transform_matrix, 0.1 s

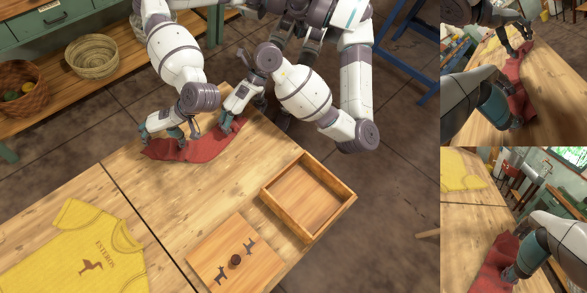R 899 -185 38, 1 -3 -100, 36 -93 3, 93, tips 21 1 153, 30 114 155, 6 114 154. L 704 -27 23, 2 0 -100, -98 21 -3, 59, tips 21 -18 153, 30 -98 155, 6 -98 154. Camera 1263 168 855, -46 -19 -87, -45 89 4
right matrix: 0.932 0.363 0.009 0.899 0.363 -0.931 -0.027 -0.185 -0.001 0.029 -1.000 0.038; gripper: 0.093; thumb: 0.021 0.001 0.153; index: 0.030 0.114 0.155; middle: 0.006 0.114 0.154
left matrix: -0.206 -0.978 0.025 0.704 -0.979 0.206 -0.005 -0.027 0.000 -0.025 -1.000 0.023; gripper: 0.059; thumb: 0.021 -0.018 0.153; index: 0.030 -0.098 0.155; middle: 0.006 -0.098 0.154

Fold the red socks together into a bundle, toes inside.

right matrix: 0.935 0.354 0.009 0.896 0.354 -0.935 -0.027 -0.180 -0.001 0.029 -1.000 0.040; gripper: 0.075; thumb: 0.021 0.012 0.153; index: 0.030 0.104 0.155; middle: 0.006 0.104 0.154
left matrix: -0.206 -0.978 0.024 0.704 -0.979 0.206 -0.005 -0.027 0.000 -0.025 -1.000 0.021; gripper: 0.060; thumb: 0.022 -0.017 0.153; middle: 0.005 -0.098 0.154
